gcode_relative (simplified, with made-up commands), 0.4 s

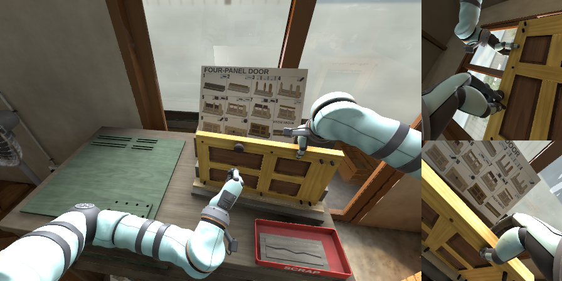R 558 -123 1095, -1 -1 -100, 100 -1 -1, 16, tips 13 22 104, 19 51 105, 6 52 105. L 448 53 1066, 94 16 -31, -35 46 -82, 0, tips 12 -32 104, 21 -45 106, 5 -41 105. Base. Head 14 36. Camera 107 21 1461, 75 20 -62, 25 -97 -1

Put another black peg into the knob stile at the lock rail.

T1 G91 G1 X0.0 Y-0.3 Z0.0 A0.0 B0.0 C0.0 S1.4
T2 G91 G1 X18.6 Y-80.9 Z18.7 A9.4 B-14.1 C-10.2 S0.4
T2 M100 (thumb) 1.2 -0.6 0.2
